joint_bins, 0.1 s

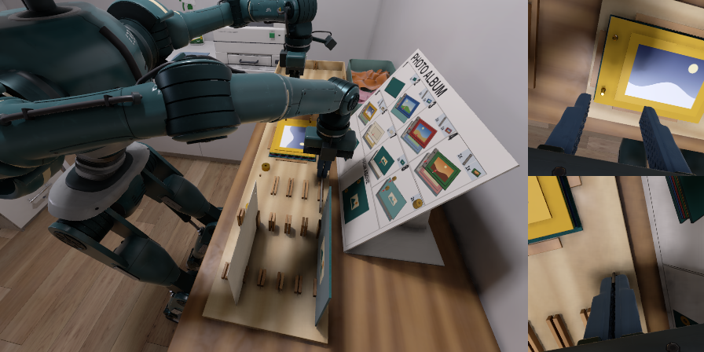R joints 100 -12 -122 51 -59 71 -36, 527 76 881, 0 0 -100, 100 0 0, 2. L joints 93 63 -83 110 -85 99 -133, 423 294 984, 0 0 -100, 1 -100 0, 50. Torso joints 360. Base. Camera 476 -388 1316, -15 69 -71, 98 20 -2

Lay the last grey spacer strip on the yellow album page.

130 128 129 129 129 129 128 1 128 128 128 128 128 128 128 115 128 128 128 128
